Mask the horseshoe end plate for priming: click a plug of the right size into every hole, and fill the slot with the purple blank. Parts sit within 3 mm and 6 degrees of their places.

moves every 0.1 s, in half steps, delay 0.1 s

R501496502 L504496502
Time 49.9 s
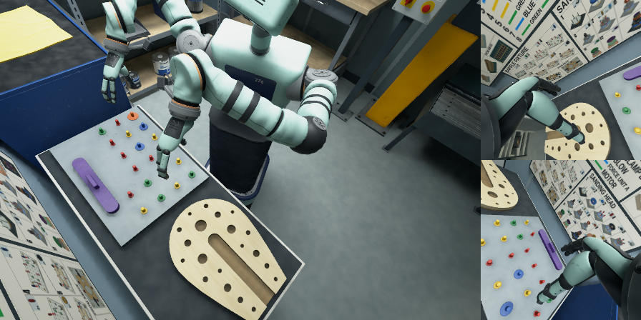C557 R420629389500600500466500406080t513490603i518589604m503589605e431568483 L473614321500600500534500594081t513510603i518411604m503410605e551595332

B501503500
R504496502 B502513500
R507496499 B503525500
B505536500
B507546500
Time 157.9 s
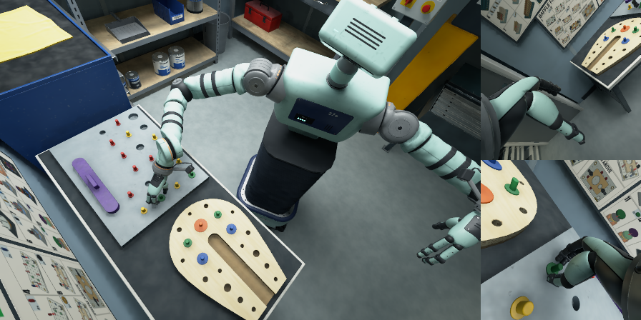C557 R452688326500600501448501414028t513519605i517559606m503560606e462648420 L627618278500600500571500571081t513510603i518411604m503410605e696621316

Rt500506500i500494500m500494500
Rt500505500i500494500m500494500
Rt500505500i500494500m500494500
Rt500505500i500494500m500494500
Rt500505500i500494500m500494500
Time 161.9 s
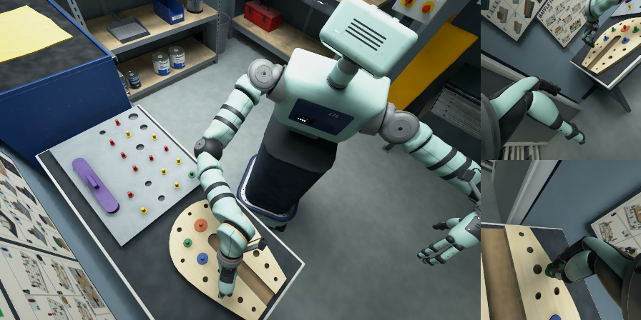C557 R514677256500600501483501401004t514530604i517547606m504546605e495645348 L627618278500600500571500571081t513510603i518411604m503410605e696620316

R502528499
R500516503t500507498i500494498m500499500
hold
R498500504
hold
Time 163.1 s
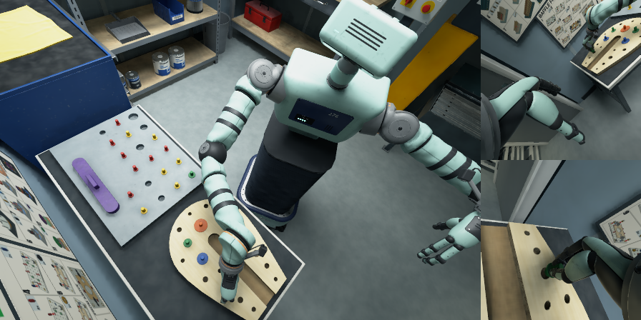C557 R514682256500600500483500401004t513530604i518547606m504546606e495647349 L627618278500600500571500571081t513510603i518411604m503410605e696620316

hold
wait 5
R501496504
R504498505
hold
R501498504
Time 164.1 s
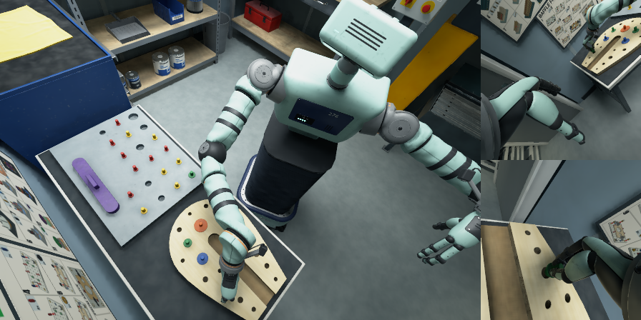C557 R515683256500600500483500401004t513530604i518547606m504546606e496648349 L627618278500600500571500571081t513510603i518411604m503410605e696620316

R501500504
R500502503
R498506504
R498508504
R500508503
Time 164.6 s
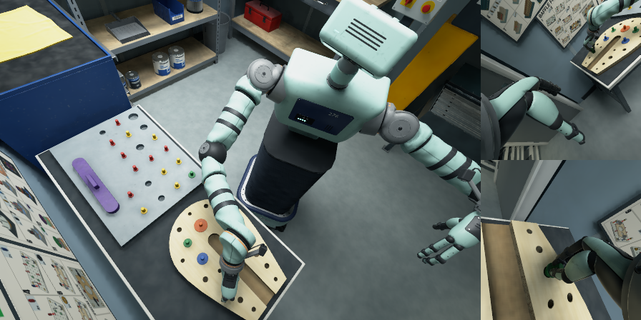C557 R515684256500600501483501401004t513530604i518547606m504546606e496648350 L627618278500600500571500571081t513510603i518411604m503410605e696620316

R500510503
R500508503
R500504503
hold
R500498503
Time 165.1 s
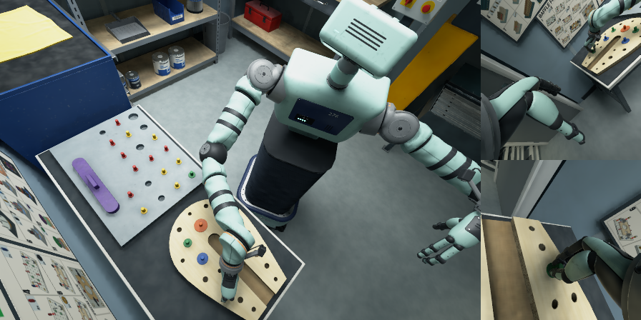C557 R515687256500600500484500401004t513530604i518547606m504546606e496650350 L627618278500600500571500571081t513510603i518411604m503410605e696620316

hold
hold
hold
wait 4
R500500503
R500502503
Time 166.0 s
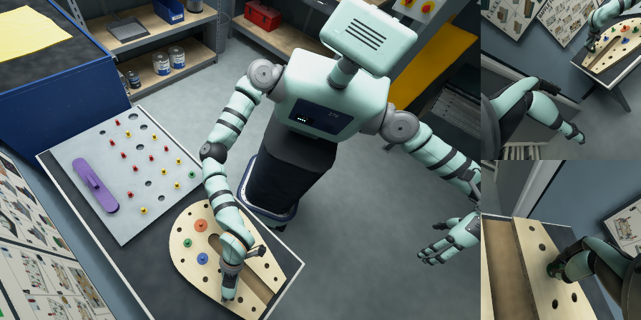C557 R515687256500600500483500401004t513530604i518547606m504546606e496650350 L627618278500600500571500571081t513510603i518411604m503410605e696620316

R500504503
R500506503t501507498m500497498
Rt502508498i499494498
Rt502509497
R500500503
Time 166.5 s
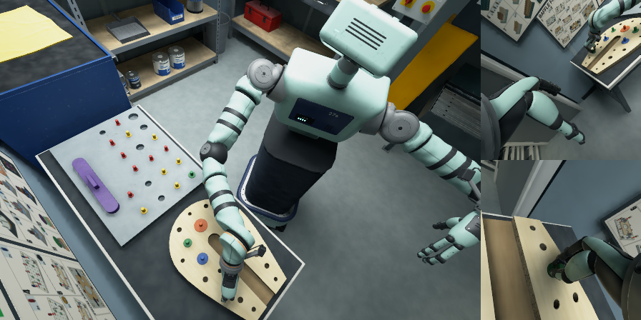C557 R515688256500600500483500401003t514529605i518545606m503546605e496650350 L627618278500600500571500571081t513510603i518411604m503410605e696621316

R500496503
R500492503t501509498
R500490503
R500490503
hold
hold
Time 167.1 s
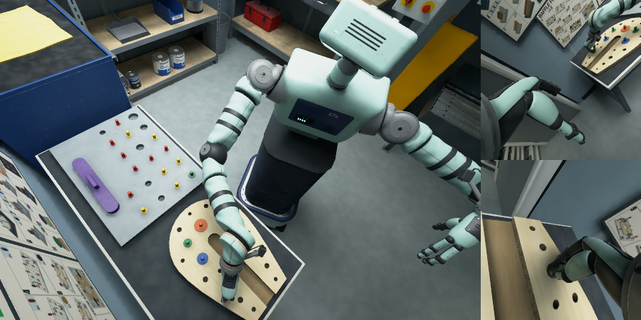C557 R515687256500600501483501401004t514529605i518546606m503546605e496650350 L627618278500600500571500571081t513510603i518411604m503410605e696620316

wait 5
Rt500508497i500495498m500498499
Rt500503499i500498499m500499500
Rt500499500i500501500m500501500
Rt500499500i500502500m500501500
Rt500498500i500502500m500502499
Rt500498500i500503500m500502500
Rt500495500i500506500m500505500
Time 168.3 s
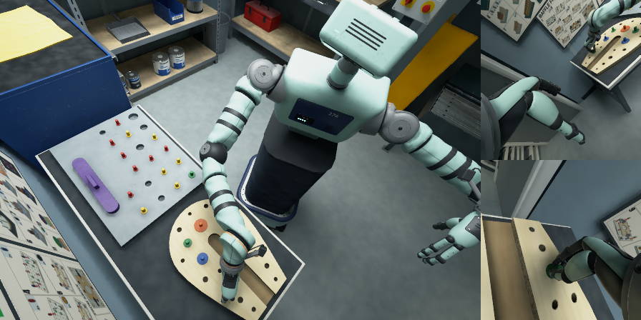C557 R515686256500600500483500401007t514528605i518547606m503548606e496649350 L627618278500600500571500571081t513510603i518411604m503410605e696620316

Rt500491500i500511500m500510500
Ri500510500m500510500
R500496503t499495500
hold
hold
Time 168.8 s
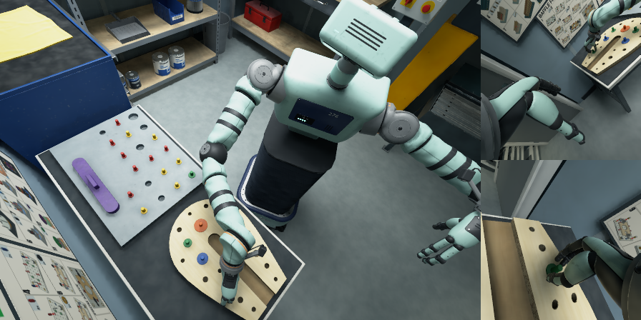C557 R515687256500600500483500401028t513518605i518559606m503560606e496649350 L627618278500600500571500571081t513510603i518411604m503410605e696620316

hold
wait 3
R500486503
R500476503
R498468504
R498462507
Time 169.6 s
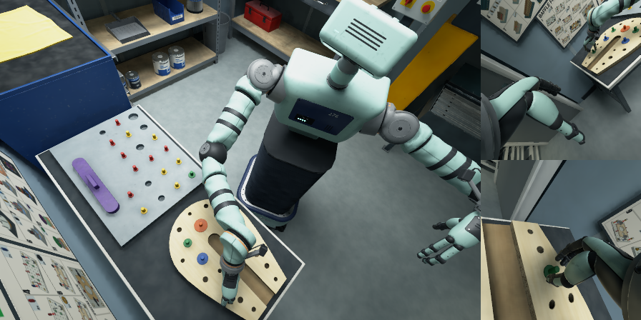C557 R515684256500600500483500401029t513518605i518559606m503560606e496649349 L627618278500600500571500571081t513510603i518411604m503410605e696620316

R492458519500502500500
R486456537500504500500
R476466560500506500500
R468480579500508500500
R462490591502510499500 L498496504
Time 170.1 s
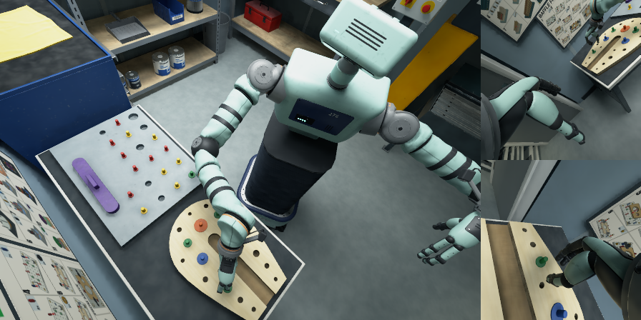C557 R511674266500600500480500402029t513518605i518560606m503560606e489649354 L627618278500600500571500571081t513510603i518411604m503410605e696620316

R460494595503510500500
R461494597503510500500e446508570
R461496597502512499500
R460498598502512499500
R460500598503510500500
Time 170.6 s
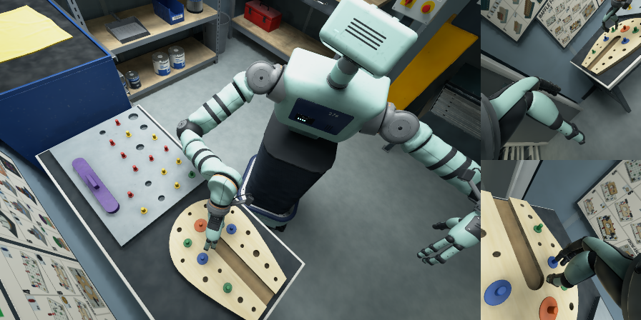C557 R501673291500600499470499405029t513518605i518560606m503560606e474653374 L627618278500600500571500571081t513510603i518411604m503410605e696620316

R461502592503510500500
R462504588503510500500
R459502591503510500500
R460500595502510499500
R461496597502512499500
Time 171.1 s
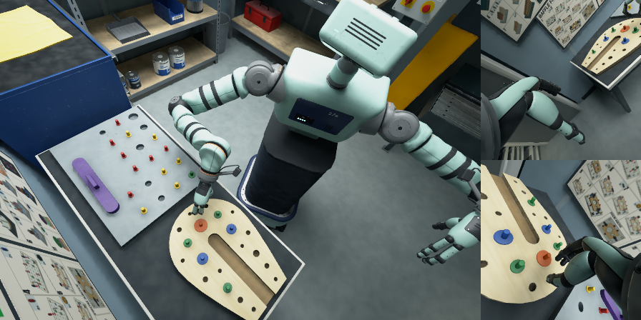C557 R490674316500600499461499408029t513518605i518560606m503560606e463650398 L627618278500600500571500571081t513510603i518411604m503410605e696621316

R465494594503512500500
R468496592503510500500e493462597
R468500589502510499500e503468597
R469508580502510499500e512476593
R470516569503508500500e519492582
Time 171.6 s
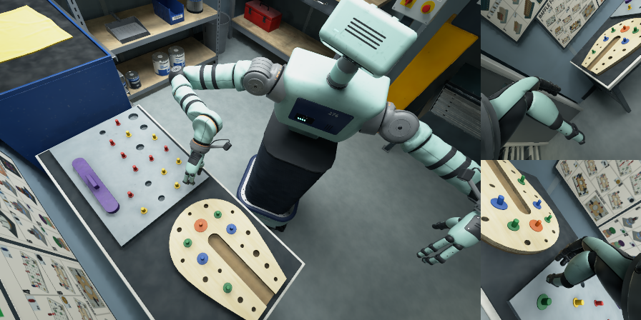C557 R481674341500600500452500412029t513518605i518560606m503560606e460640427 L627618279500600500571500571081t513510603i518411604m503410605e696621316

R475526555501508502500e524508565
R483534539e523520545
R490528520
R497520505
R498510501
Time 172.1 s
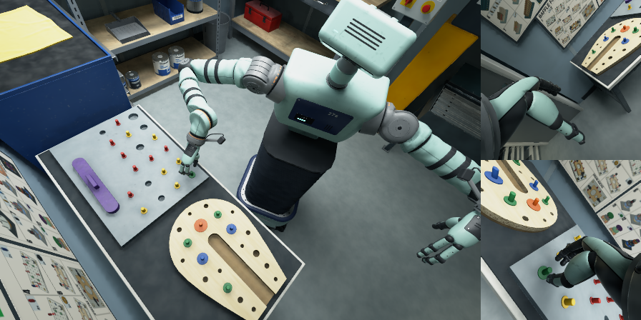C557 R476681352500600500449500414029t513518605i518560606m503560606e466642443 L627618278500600500571500571081t513510603i518411604m503410605e696621316

hold
hold
hold
R501498502
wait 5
R501500502
R501506502
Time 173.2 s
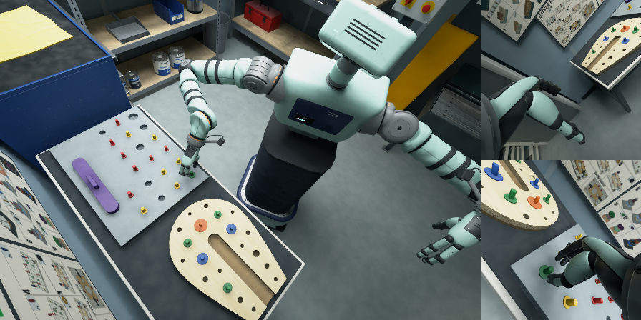C557 R476682351500600500449500414029t513518605i518560606m503560606e466643443 L627618278500600500571500571081t513510603i518411604m503410605e696621316

R501512502
R501516504
R500516503
R501514502
R503510500
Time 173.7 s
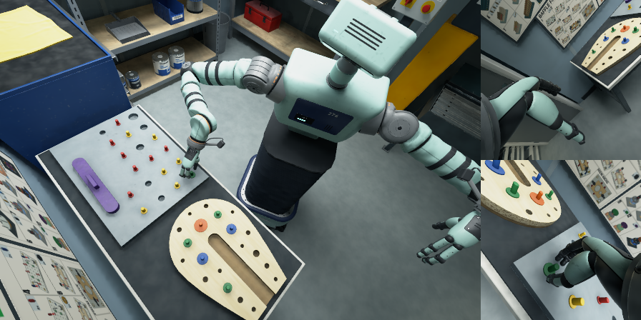C557 R476687352500600500449500414029t513518605i518560606m503560606e468646444 L627618278500600500571500571081t513510603i518411604m503410605e696621316

R501506502
hold
hold
Rt500506500i500496500m500496500
Rt500508500i500494500m500494500
Rt500508500i500494500
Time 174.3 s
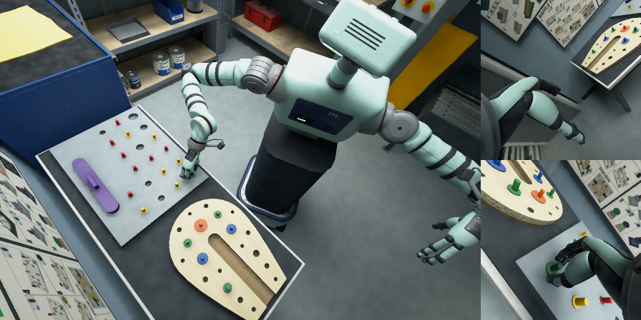C557 R476688352500600500449500414025t513521605i518558606m503558606e468647444 L627618278500600500571500571081t513510603i518411604m503410605e696621316

Rt500507500i500494500m500494500
Rt500507500i500494500m500494500
Rt500507499i500494499m500494499
Rt500507499i500493499m500494499
Rt500502499i499499500m500494500
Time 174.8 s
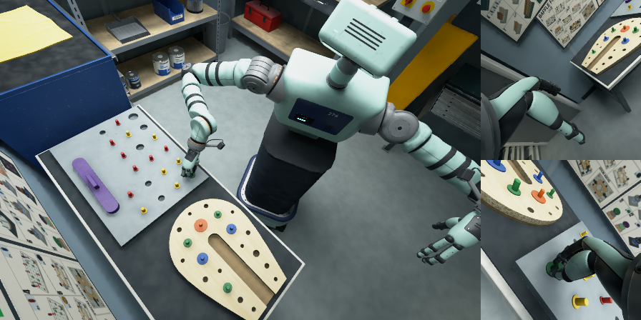C557 R476688352500600500449500414007t512530605i518550606m503549605e468647444 L627618278500600500571500571081t513510603i518411604m503410605e696621316

hold
Rt501503499i499497499m501500500
Rt501509498i500493498m501500499
hold
hold
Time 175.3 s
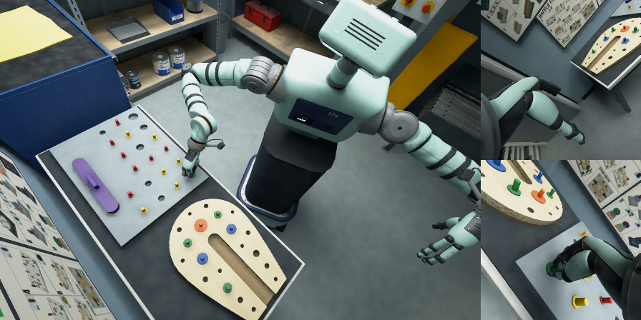C557 R476688352500600500449500414005t513530605i518550606m504546605e468647444 L627618278500600500571500571081t513510603i518411604m503410605e696621316

Rm500498499
hold
R502498499t501508497
Ri499493498
R501498502
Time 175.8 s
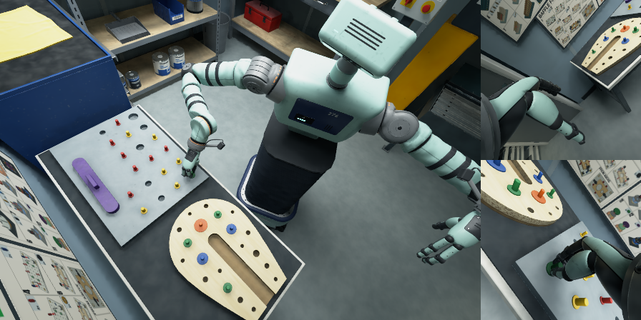C557 R476688351500600500449500414004t512531605i519549606m504546605e468647443 L627618278500600500571500571081t513510603i518411604m503410605e696621316

hold
Rt501509498
hold
R501490502t501509497
R500484500
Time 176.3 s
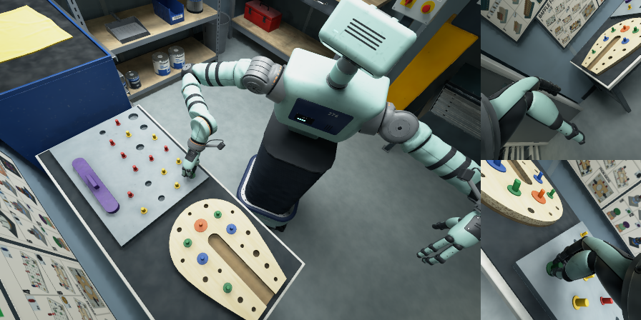C557 R476688351500600500449500414004t512531605i518549606m504546605e468647443 L627618278500600500571500571081t513510603i518411604m503410605e696621316

R500482500t501509497i499492497
R500480503
R500474503
R503466500t502510497
R506454498m500497499
